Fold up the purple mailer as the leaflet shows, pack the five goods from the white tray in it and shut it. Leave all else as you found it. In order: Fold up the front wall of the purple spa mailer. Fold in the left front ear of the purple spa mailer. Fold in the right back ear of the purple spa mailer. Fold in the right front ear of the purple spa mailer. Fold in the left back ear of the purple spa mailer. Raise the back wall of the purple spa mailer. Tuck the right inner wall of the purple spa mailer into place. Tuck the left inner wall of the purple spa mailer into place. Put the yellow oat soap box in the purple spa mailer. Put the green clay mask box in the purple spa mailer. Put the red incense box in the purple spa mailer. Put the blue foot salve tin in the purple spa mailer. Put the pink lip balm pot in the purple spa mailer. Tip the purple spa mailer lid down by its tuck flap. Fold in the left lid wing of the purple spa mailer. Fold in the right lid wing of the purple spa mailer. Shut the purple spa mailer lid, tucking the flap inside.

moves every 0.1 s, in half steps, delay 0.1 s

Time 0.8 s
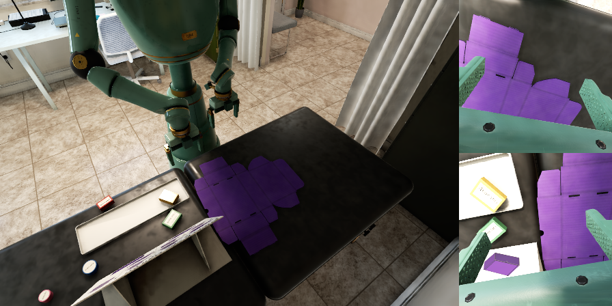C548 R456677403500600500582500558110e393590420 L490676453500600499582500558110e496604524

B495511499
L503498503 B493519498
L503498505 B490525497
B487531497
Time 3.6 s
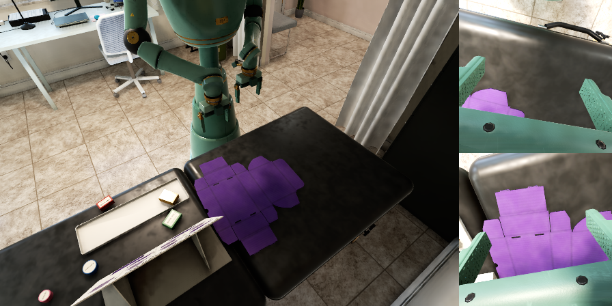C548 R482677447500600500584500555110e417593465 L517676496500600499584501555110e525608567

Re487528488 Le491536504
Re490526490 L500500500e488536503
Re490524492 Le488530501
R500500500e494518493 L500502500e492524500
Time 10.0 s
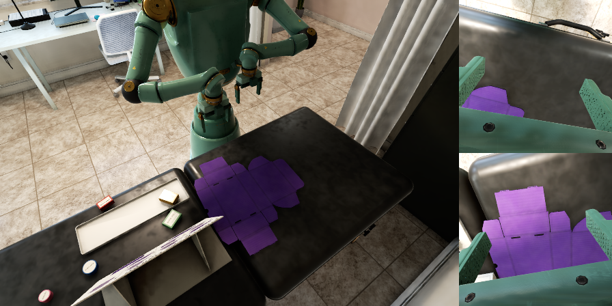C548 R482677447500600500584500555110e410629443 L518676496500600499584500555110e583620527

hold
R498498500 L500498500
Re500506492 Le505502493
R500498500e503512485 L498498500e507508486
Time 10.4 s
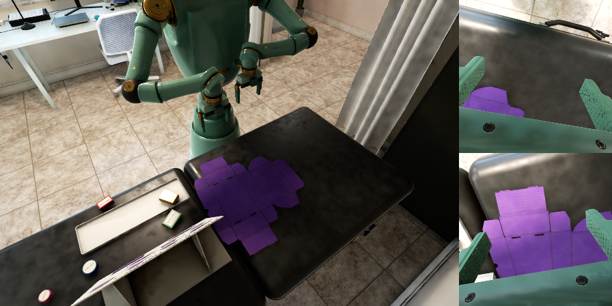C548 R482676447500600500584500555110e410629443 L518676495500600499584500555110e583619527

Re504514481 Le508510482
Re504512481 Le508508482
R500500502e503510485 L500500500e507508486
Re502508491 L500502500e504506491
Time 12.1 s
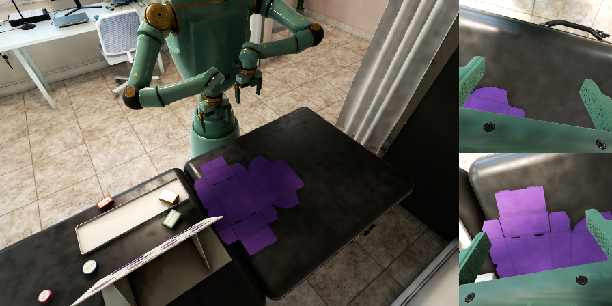C548 R482677447500600500584500555110e411633438 L518676495500600499584500555110e586613519

hold
hold
L500498500
hold
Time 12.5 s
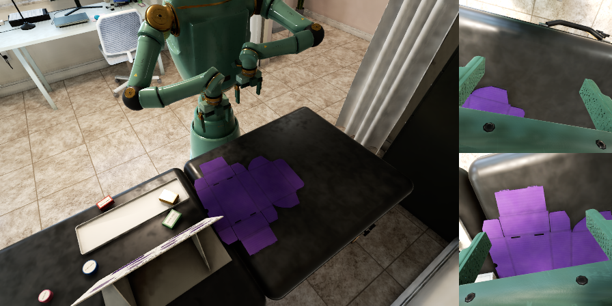C548 R482677447500600500584500555110e411633438 L518676495500600499584500555110e586613518

hold
R490514472500468500460 L510520453500522502460
R479526441500436500460 L521540406500544502460
R477532431500426500461 L523548389500552500460
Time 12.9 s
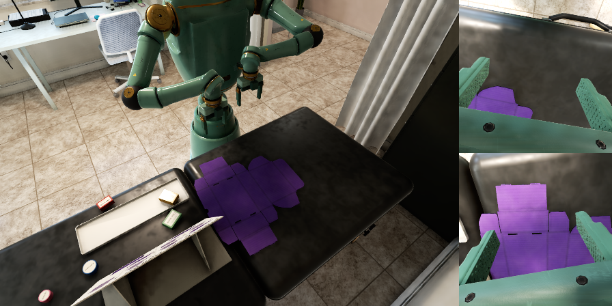C548 R480679442500600500573500569074e409634438 L519679488500600500590500544086e585614518

R478530433500426500500e484520520 L522548391500550500460
R478530433498434500500 L524548391498546500469
R478528437498448500500 L523542399498538500500
R485518460498468500500 L515526437498522500500
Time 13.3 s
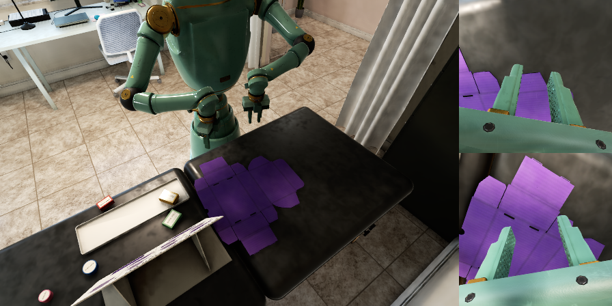C548 R476686427500600501529500596050e405637442 L524690464499600501600500510030e577622514

L504508481
hold
R500498502
hold
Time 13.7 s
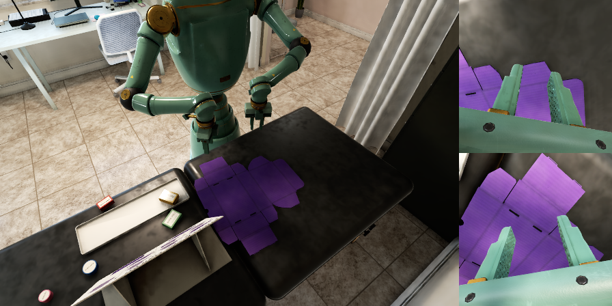C548 R475687424500600500520500598050e405638443 L525692459499600500600501504030e573624512

R500498500 L500498498
Re499504496 Le502508500
Re498508492 Le507512496
R500498500e497510488 Le511510494
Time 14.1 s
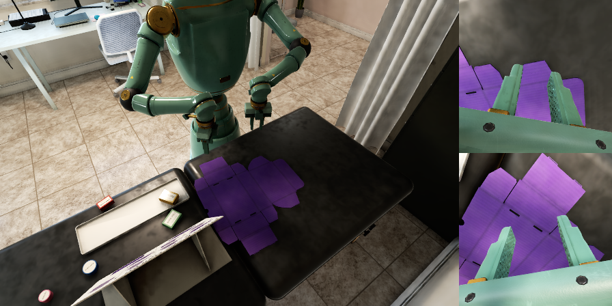C548 R475687424500600500520500598050e405638443 L525692459499600500600501504030e574625512

Re499512486 L500498500e512510491
Re499514484 Le512514489
Re498514482 L500496500e514514489
Re497514478 Le516514486
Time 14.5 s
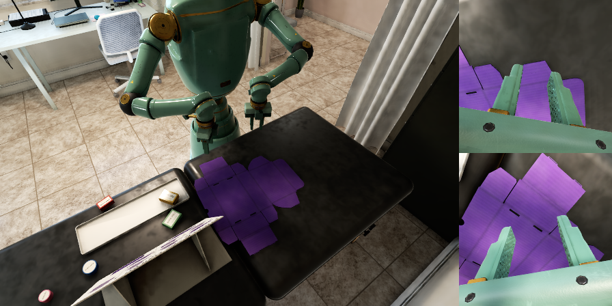C548 R475687424500600500521500598050e404641440 L525692459499600500600501504030e576628510

Re499516476 L498498500e515514484
Re499516476 L498498500e515516483
Re499514476 Le515516483
R500498500e501514475 Le515514483
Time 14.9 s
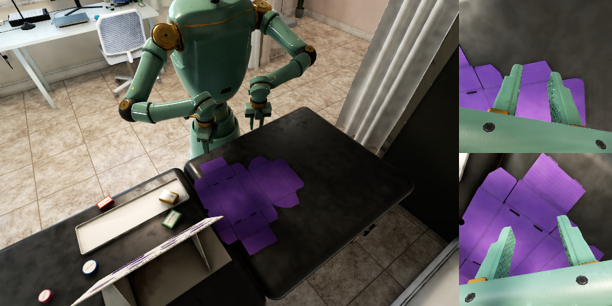C548 R475687424500600500520500598050e404645435 L525692459499600500600501504030e580631507

Re501514475 Le515514483
Re501514475 L498500500500500500500e515514483
Re501512477 Le513512483
Re502512481 Le511510485
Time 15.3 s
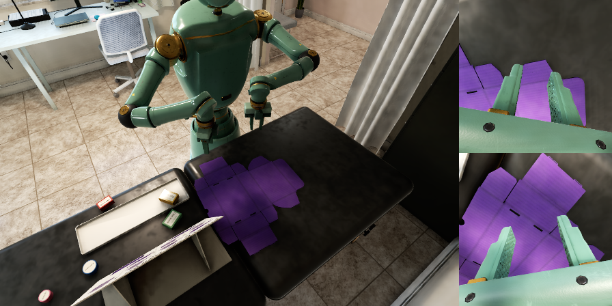C548 R475687424500600500520500598050e404648429 L525692459499600500600501504030e583635503

R500500502e501510484 Le509510486
Re501508485 Le508510488
Re501508487 Le506508491
R500500500e500506490 Le504506491
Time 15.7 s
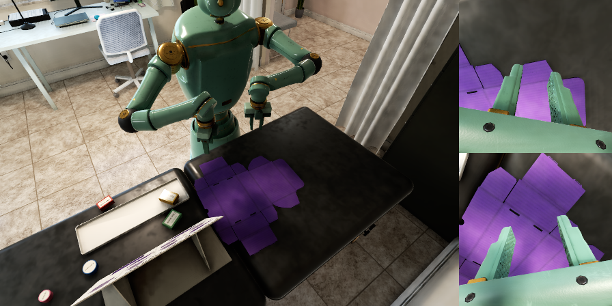C548 R475687424500600500520500598050e405650426 L525692459499600500600501504030e585637500

R498502500e501504494 L500502502
hold
R500500502
hold
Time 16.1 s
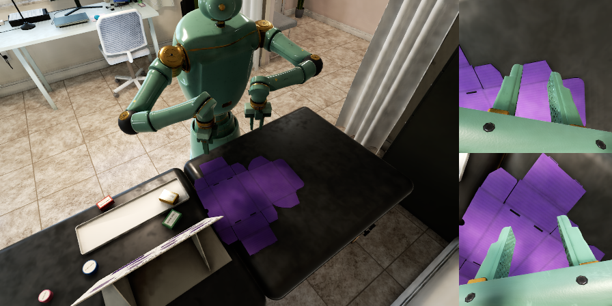C548 R475687424500600500520500598050e405651424 L525692459500600500600500504030e586638499

L498500500
hold
L500500500500500500470
L489514470495514503500
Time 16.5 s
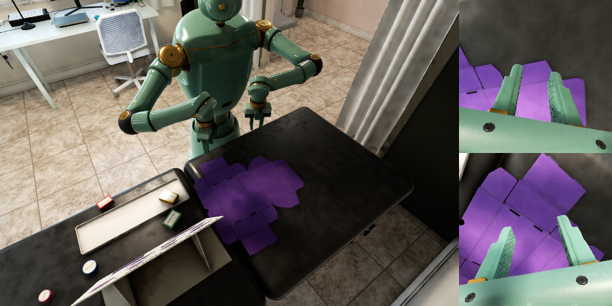C548 R475687424500600500520500598050e405651424 L525692459500600500600500504029e586638499

L475534421486534509500
L465546393480544510500
L462550388475548509500
L462552390473548508500
